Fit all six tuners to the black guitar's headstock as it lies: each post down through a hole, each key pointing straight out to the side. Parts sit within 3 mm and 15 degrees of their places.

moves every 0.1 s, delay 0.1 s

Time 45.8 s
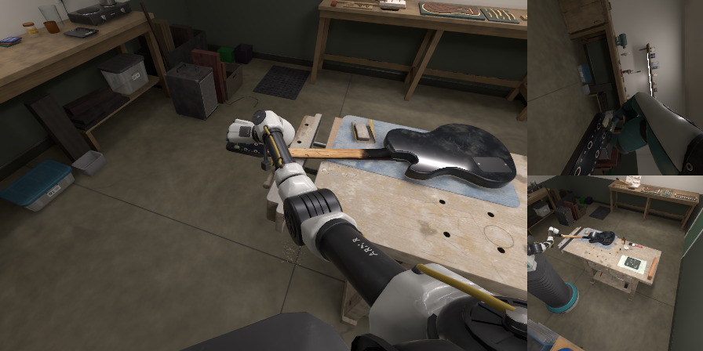C548 R476641418478571567404473498008t515530624i516562625m507545564r490543557l478541551e524601311 E482548

R501505494515503507500
R500504495513503506500
R499503497509502504500
R499502497
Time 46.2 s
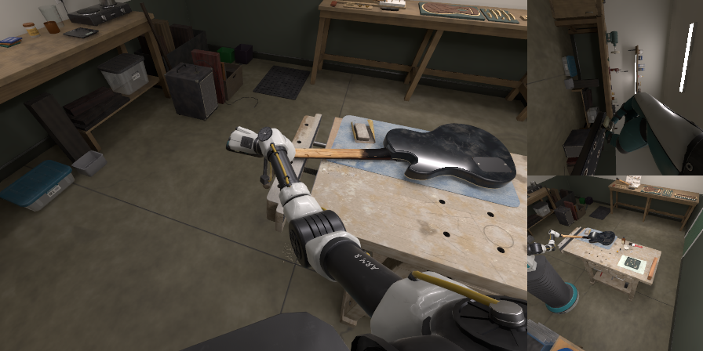C548 R476643418476557579406465496008t515530624i516562625m507545564r490542557l478541551e526609305 E482548

R500501497500499500500
R501500496497499499500
R501498498494499497500
R499498500490498495500
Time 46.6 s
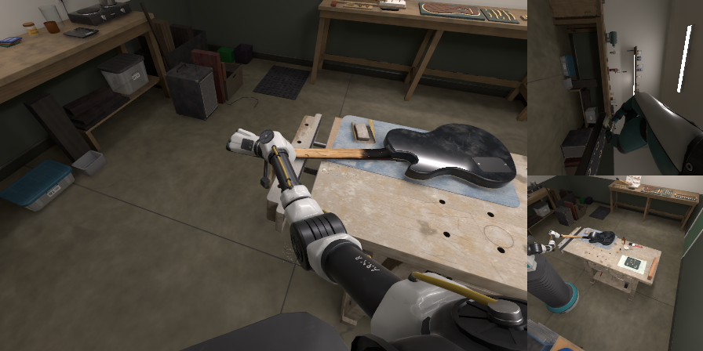C548 R476644417476560577406467497008t515531624i515563625m507545564r490542557l478541551e526609305 E482548

R498498503488497494500
R497499505488497494500
R497500504490498495500
R497501502494499496500t500508499i501492498
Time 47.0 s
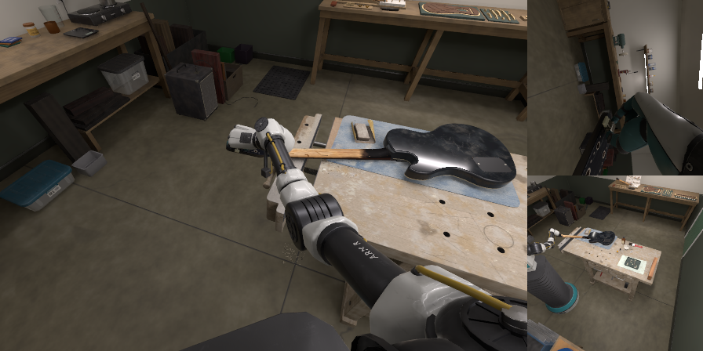C548 R475645419478573565404473498008t515531624i515563625m507545564r490542557l478541551e523599313 E482548

R498503499497499498500t500507499
hold
hold
hold
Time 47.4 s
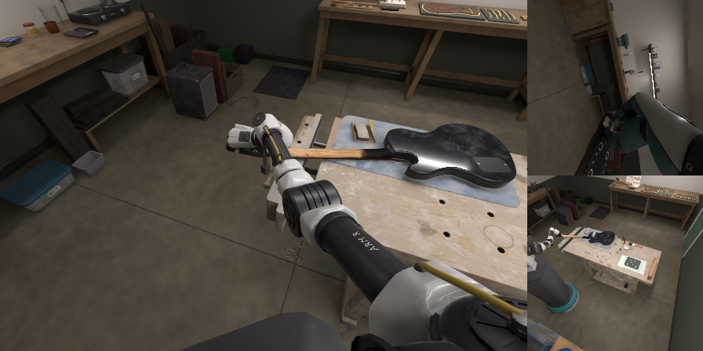C548 R475646419479575563403475498008t515531624i515563625m507545564r490542557l478541551e523596315 E482548

hold
Rt500506498i501493498
Rt500502499i500497499
Rt500499500i500501500
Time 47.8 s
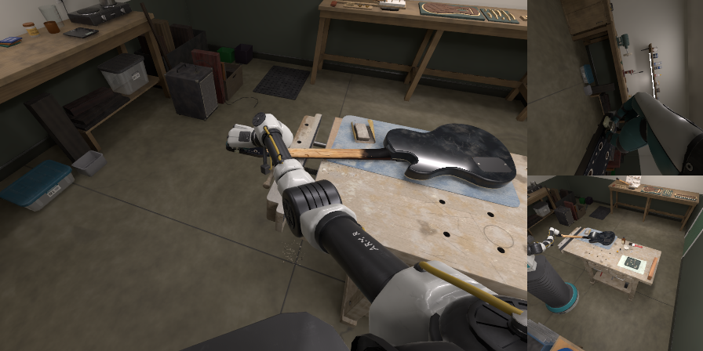C548 R475646419479575563403475498008t515531624i515563625m507545564r490542557l478541551e522596315 E482548

Rt500497500i500503500
Rt500496500i500503500
Rt500497500
hold
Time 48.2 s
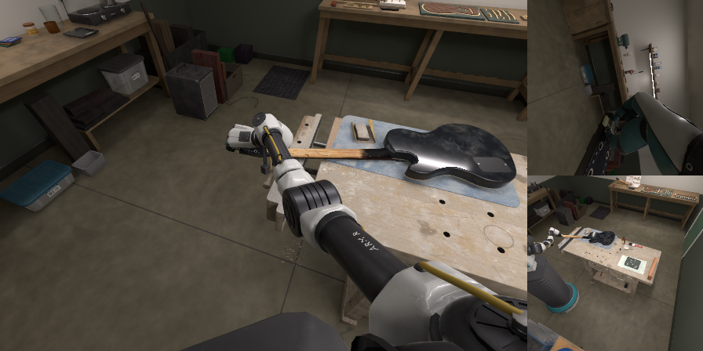C548 R475646419479575563403475498012t514528624i515566625m507545564r490542557l478541551e522596315 E482548

R500495498
R502491498
R508484496m500499503r500499502l500499502
R517478494m500499507r500499504l500499503
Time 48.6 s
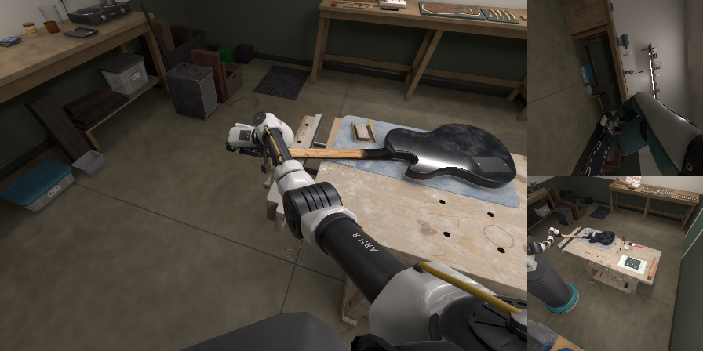C548 R476643418479575563403475497014t514527624i515567625m507545564r490542557l478541552e524598313 E482548

R529476492498502500500m500498505l500499503
R538478492495504500500t501503500i500497500m499500507r500499507l501499507
R538483492490509502500i500496499l501499505
R536487493484514503500t501502500i500498500
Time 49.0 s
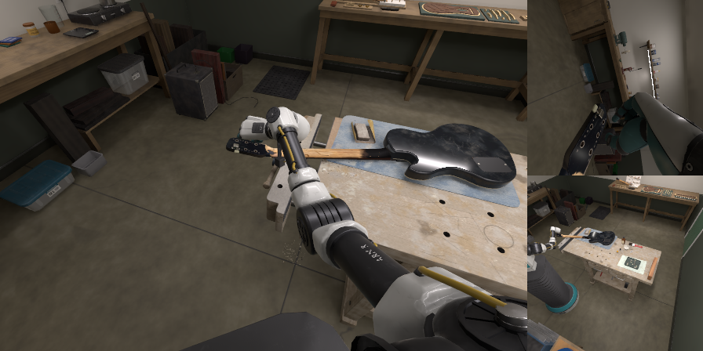C548 R488636416481578560403475503011t515528624i515566625m506543572r490541563l479539558e530604310 E482548

R537488493480518504500t500503499i500496499m500500501
R542488492478520504500t500501500i500499500m500500501
R548489489478523505500t500504499i500497499
R553489488479524505500t500500501i500500501
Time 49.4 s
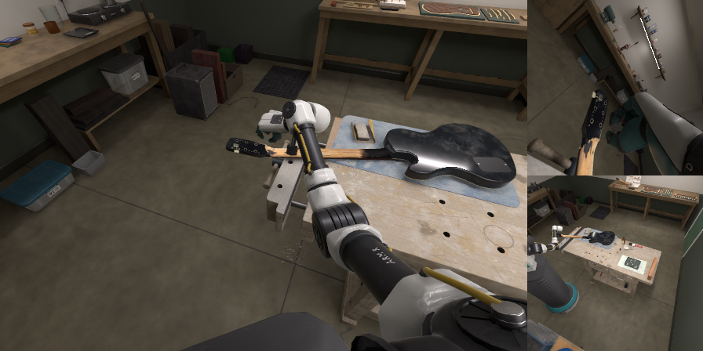C548 R505632412489591540410474535007t515531624i515563625m506543574r490541565l479539559e538607309 E482548

R556490487480524505500t500502500i500497500
R558490486481525504500t500499501i500501501
R561493485481526504500t500499500
R564494485482527504500
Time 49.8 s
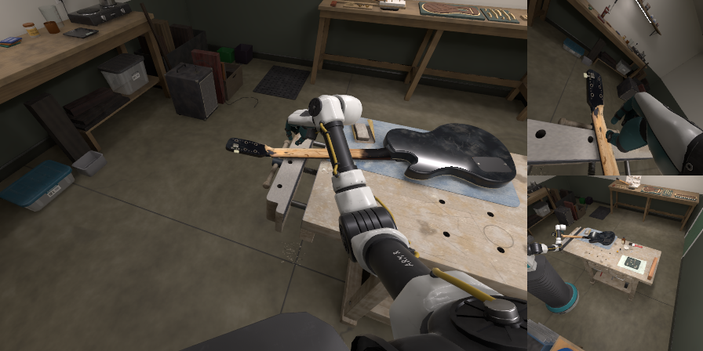C548 R532629405493599513433485573006t515532624i516562626m506544574r490541565l479539559e555607307 E482548

R564495486484527504500
R565495487486528503500
R565496487487528503500
R566497485488528503500
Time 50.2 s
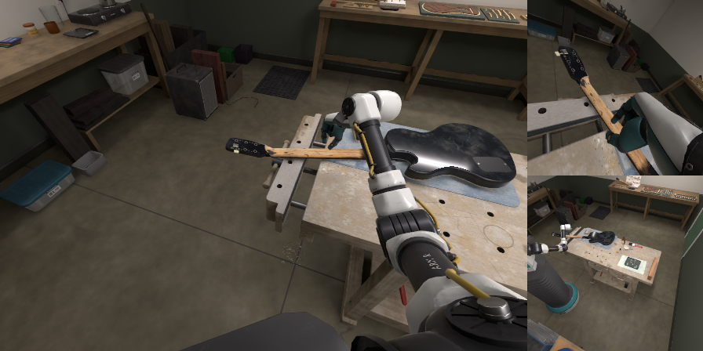C548 R559628400489599496467500595007t515531624i516563626m506544574r490541565l479539559e572604303 E482548

R567498484490528502500
R568498483491529502500
R567497483492530502500
R567497483494531501500
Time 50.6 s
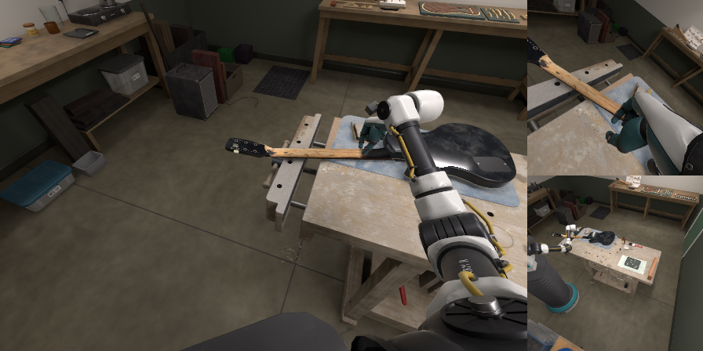C548 R587628393482598488508513599007t515531624i516563626m506544574r490541565l479539559e588598297 E482548

R563498483496531500500
R561499483497531500500
R559499484499531500500
R556500484500531499500
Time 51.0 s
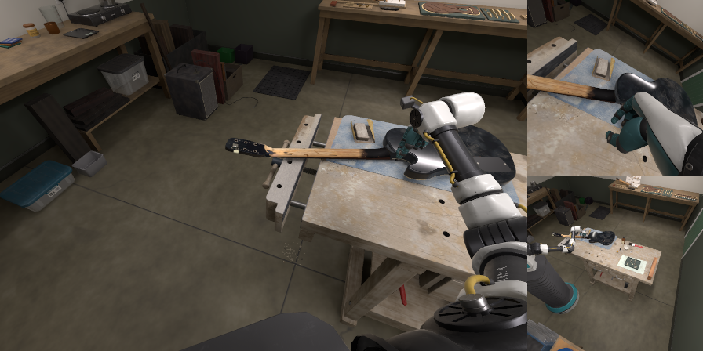C548 R612628387477597493549518585007t515531624i516563626m506544574r490541565l479539559e601590289 E482548

R551500484502532498500
R546499485504532498500
R541499486507531497500
R535499488509530497500
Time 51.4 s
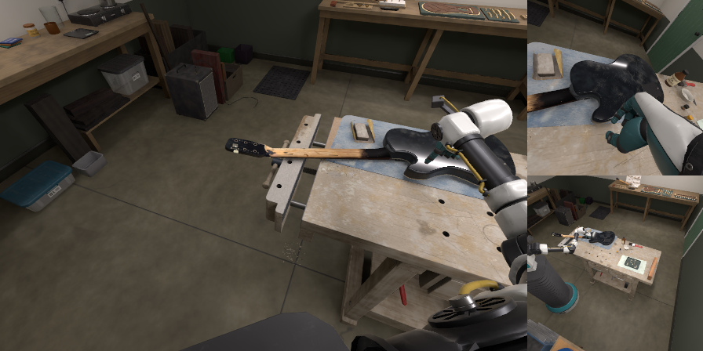C548 R630628383478597506579514560007t515531624i516563626m506544574r490541565l479539559e606585284 E482548

R526499490510528497500
R518499492510525497500
R509499494510521497500
R503499496509517497500
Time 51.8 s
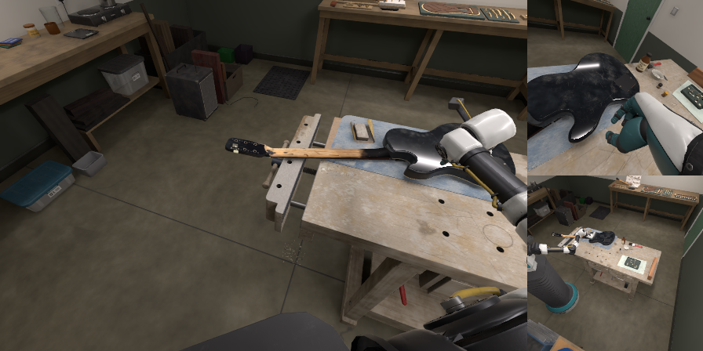C548 R641629380489596526596504528007t515531624i516563626m506544574r490541565l479539559e610582279 E482548

R500499497506510498500
hold
hold
hold
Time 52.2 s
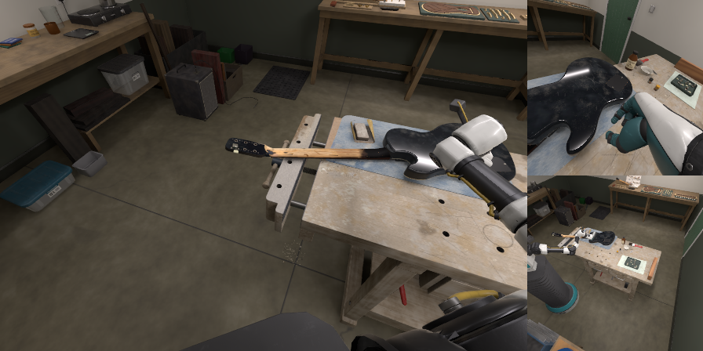C548 R642629380494594534599500516007t515531624i516563626m506544574r490541565l479539559e611583277 E482548

hold
B499498499
B498495498
R500498499500501500500 B497492497
B495490495
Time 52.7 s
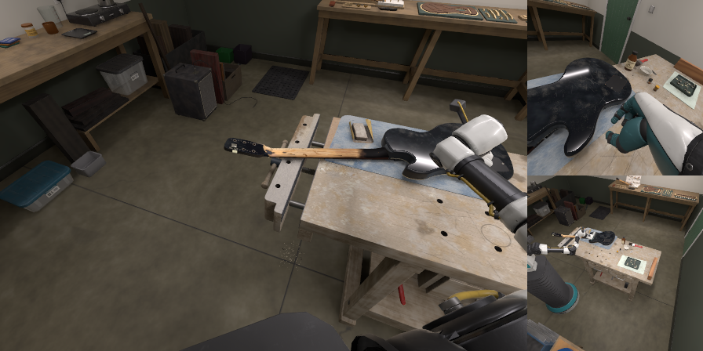C548 R642629380495594534599500516007t515531624i516563626m506544574r490541565l479539559e611584278 E482548

B494487494
B493484493
R499498498 B492482492
B491480491
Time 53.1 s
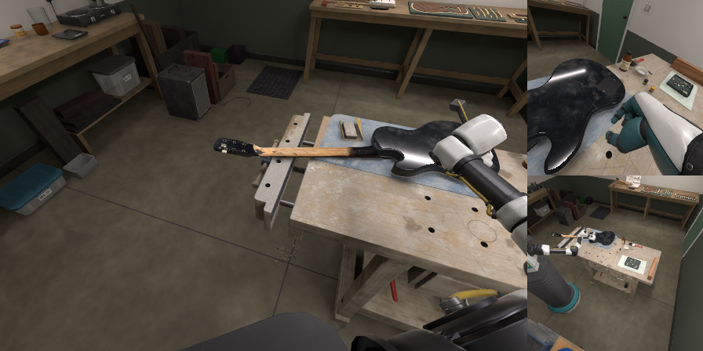C548 R642629380495594534599500515007t515531624i516563626m506544574r490541565l479539559e610584278 E482548

B490477490
B489475489
B487473488
B487471487
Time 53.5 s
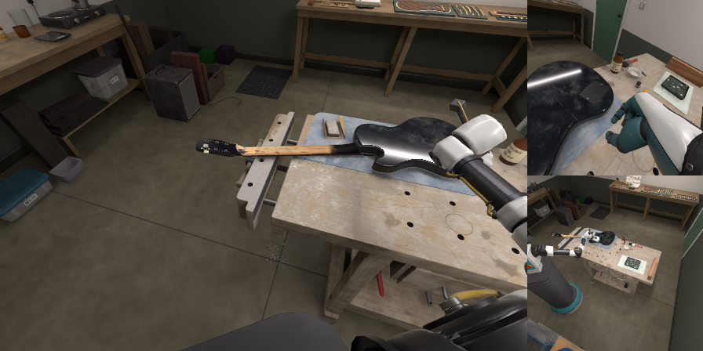C548 R642629380495594534599500515007t515531624i516563626m506544574r490541565l479539559e609584278 E482548

B486469486
B485468485
B485467485
B484465484
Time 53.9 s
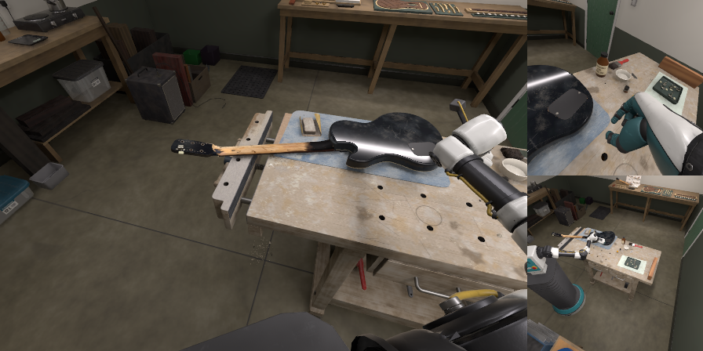C548 R642629380495594534599500515007t515531624i516563626m506544574r490541565l479539559e610584278 E482548

B483464484
B484464484
B483463483
B483463483
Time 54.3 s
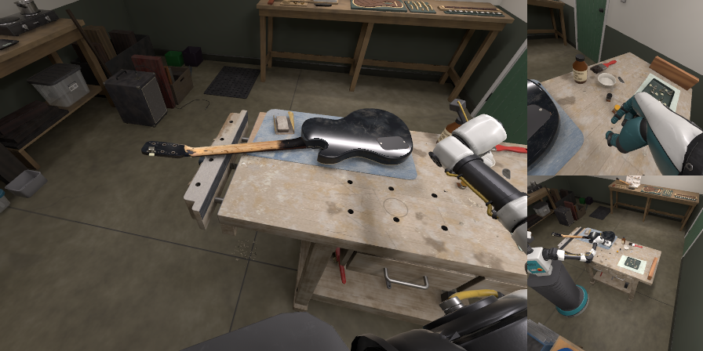C548 R642629380495594534599500515007t515531624i516563626m506544574r490541565l479539559e610584277 E482548

B483462483
R499498498 B483462483
B482462483
B483463483
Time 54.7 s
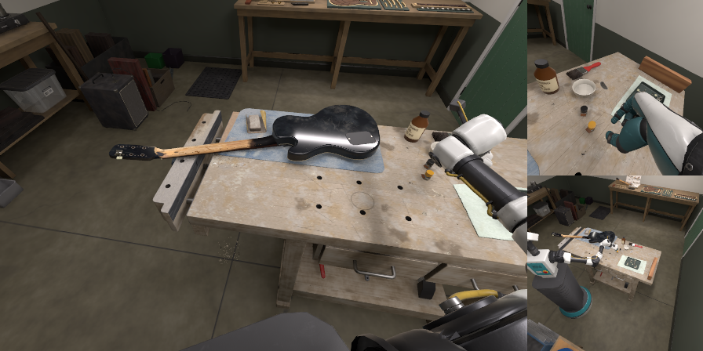C548 R642629380495594534599500515007t515531624i516563626m506544574r490541565l479539559e610584277 E482548

B483464484
B484464484
B484465485
B485467485
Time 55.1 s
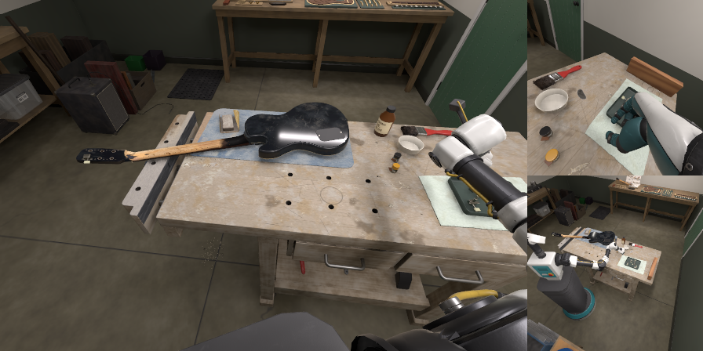C548 R642629380495594534599500515007t515531624i516563626m506544574r490541565l479539559e610583277 E482548

B486469486
B486470486
B487472487
B488474488
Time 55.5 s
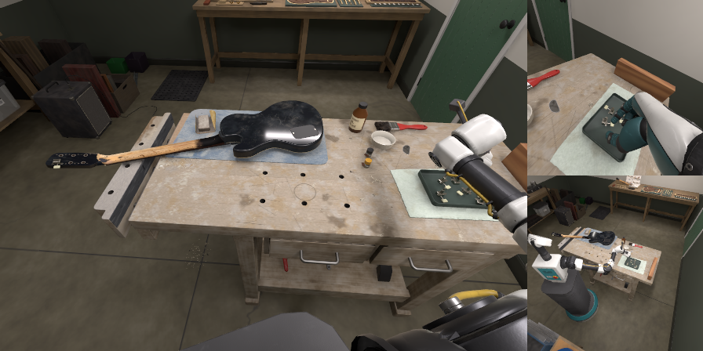C548 R642629380495594534599500515007t515531624i516563626m506544574r490541565l479539559e610583277 E482548

B489475489
B490477490
B491480491
B492483492
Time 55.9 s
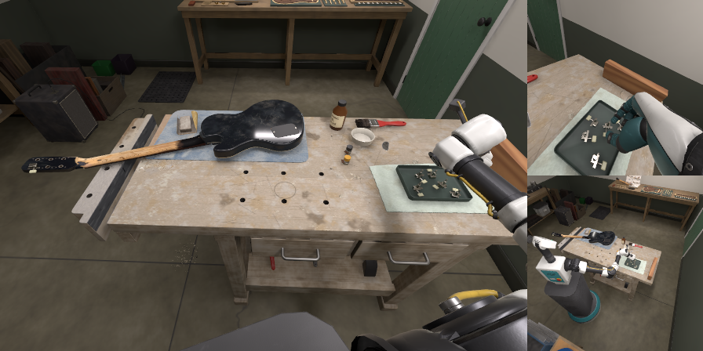C548 R642629380495594534599500515007t515531624i516563626m506544574r490541565l479539559e610583277 E482548

B493485493
B495488495
B496490496
B497493497
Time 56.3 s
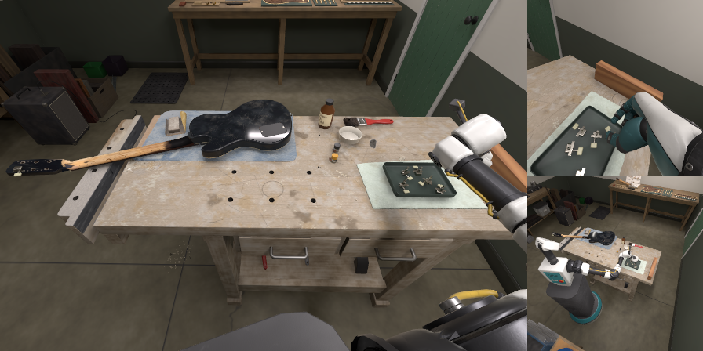C548 R642629380495594534599500515007t515531624i516563626m506544574r490541565l479539559e610583278 E482548

B498496498
hold
hold
hold
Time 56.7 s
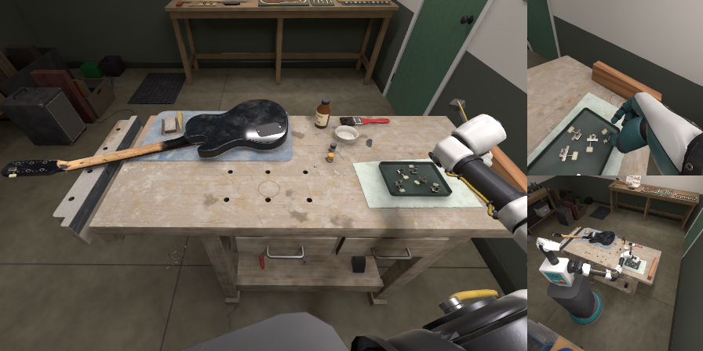C548 R642629380495594534599500515007t515531624i516563626m506544574r490541565l479539559e610583278 E482548

hold
hold
R500519499
R500537499
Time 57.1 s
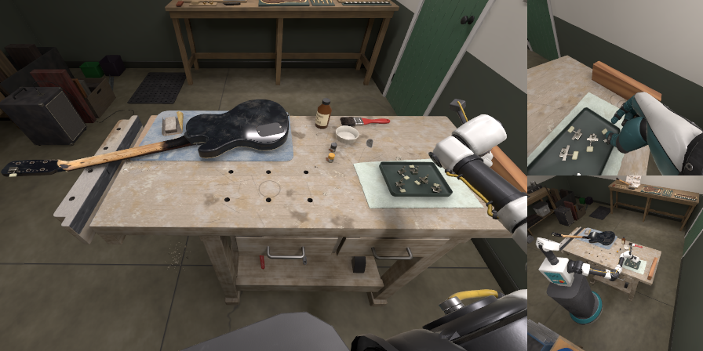C548 R642631380495594534599500515007t515531624i516563626m506544574r490541565l479539559e609586278 E482548

R499543499500499500500
R498534500
R498519499
R498506498
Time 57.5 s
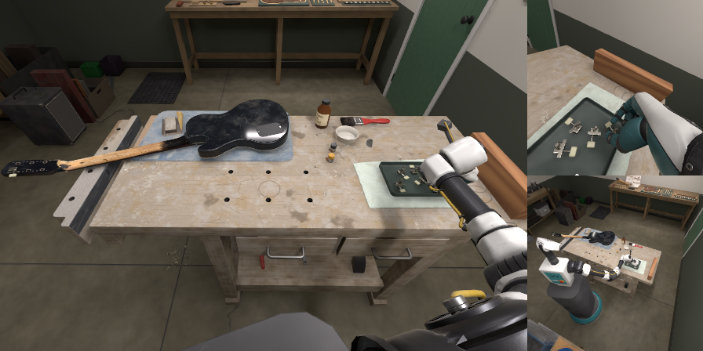C548 R642646380494594533599500516007t515531624i516563626m506544574r490541565l479539559e602597279 E482548

hold
hold
hold
hold
R498504507500501500500
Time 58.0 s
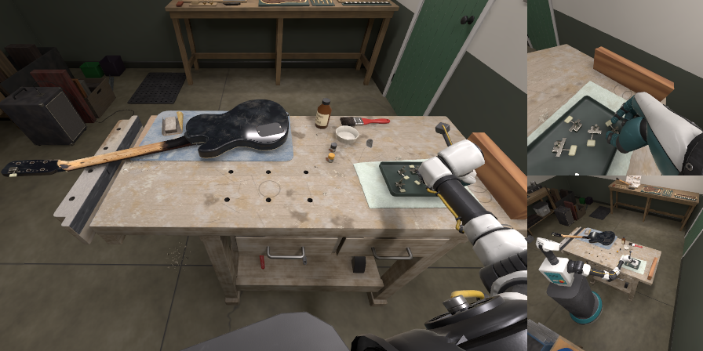C548 R642646380494594534599500516007t515531624i516563626m506544574r490541565l479539559e602597279 E482548

R496509515500502500500
R493513517
R494513513
R497512508
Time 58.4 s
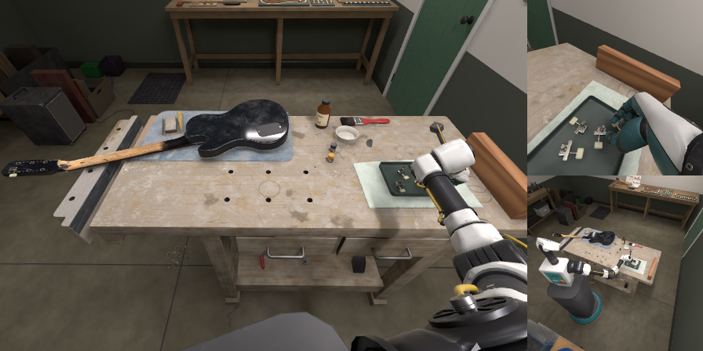C548 R641651385495594534599501515007t515531624i516563626m506544574r490541565l479539559e592602288 E482548

R498509504i500498499
R499506502t500505499i500494498m500500499r500500499
R499504500t500499500i500499500m500499500r500500501
Rt500503499i500497499m500500499r500499500
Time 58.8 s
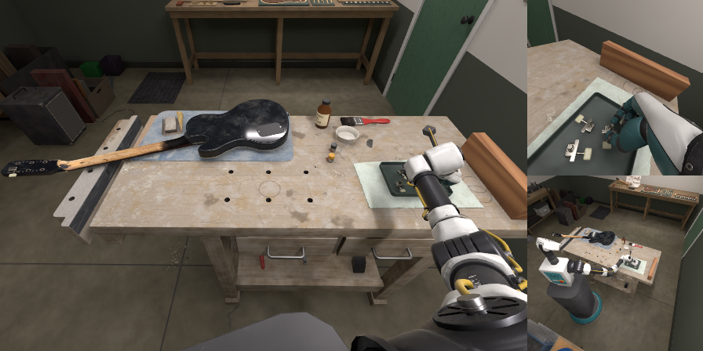C548 R641655387495594534599500515005t515532624i516560625m506544574r490541565l479539559e589603291 E482548

Rt501505499i501496499m500500497r500500497l500500497
Rm500500497r500500497
Rt500501501i500500501m500500501r500500501l500500501
Rt499499500i499502500
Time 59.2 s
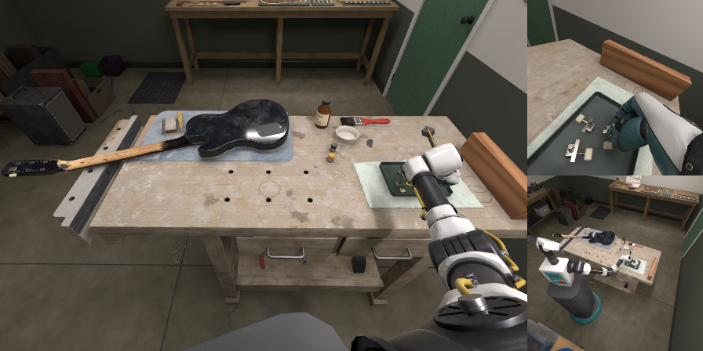C548 R641655387495594534599500514000t516536623i516557624m506543571r490540563l479539557e588603291 E482548

Rt500503499i500497499m500500499r500501500l501500500
Rt500505499i501495499m500500497r500500497l501500497
Rr500500497
Rm500500497r500500497l500500498
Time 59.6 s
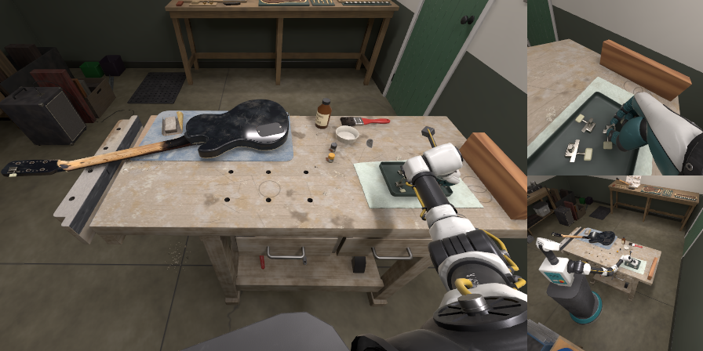C548 R641655387495594534599500514000t515536623i516557624m506544571r490541564l479539557e588603291 E482548

Rt500505499i500495499m500500497r500500497l500500498
Rm500500497l500500498
Rt500506498m500500497r500501497l500501498
R498496499i501494498m500500497
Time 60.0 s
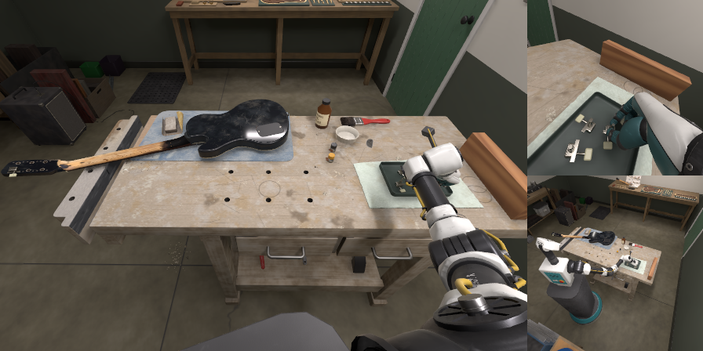C548 R641655387495594534599500514000t515536624i516556625m506544568r490540560l479539554e588603291 E482548

R497487499
R495476499500499500500m500501498r500501499l500501499
R491468498500496500500
R487468497500492500500
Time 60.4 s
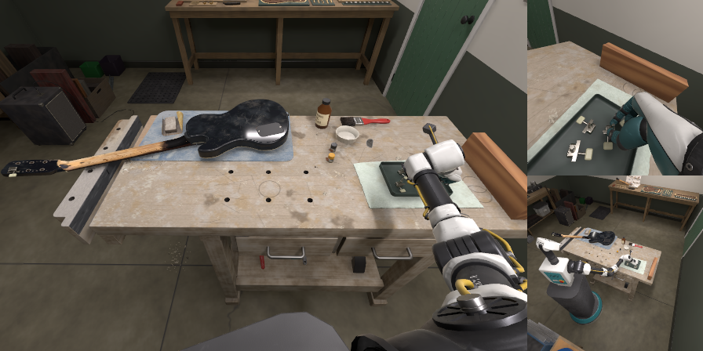C548 R640651387495594534599500515000t515536624i516556625m506544565r490541558l479541553e590602290 E482548

R484472497500485500500
R481477497500478500500
R475481498500472500500
R470484499500470500500
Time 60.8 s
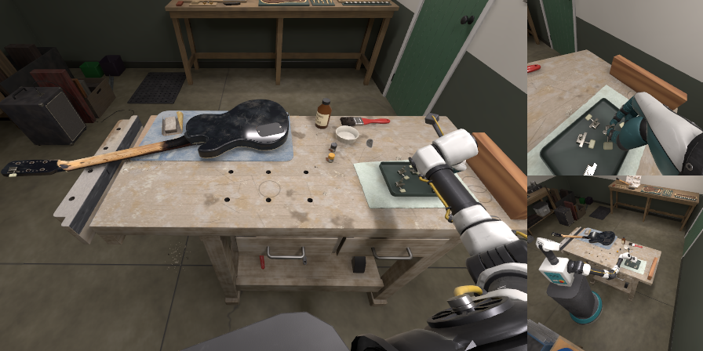C548 R633640387487594532592499538000t515536624i516556625m506545564r490542558l478541552e604594279 E482548

R466487499500469501500
R464489499500468501500
R461491499500468501500
R460493499500469500500
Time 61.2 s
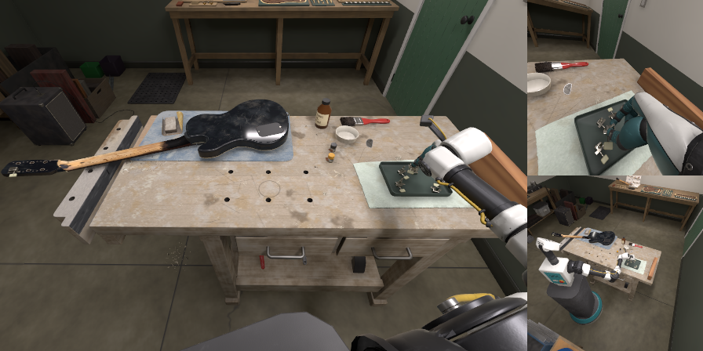C548 R620636386476594524571500570000t515536624i516556625m506545564r490542558l478541552e611585275 E482548

R460496498500469500500
R459499498500469501500
R459502499500469501500
R458505499500470500500
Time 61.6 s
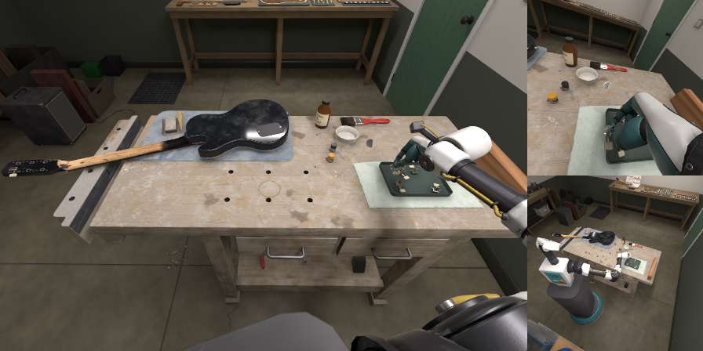C548 R602635385468594510530501595000t515537624i516556625m506545564r490542558l478541552e611582276 E482548

R458507499500469500500t502506498
R459509498500469500500
R460511499500469500500
R463513499500469500500
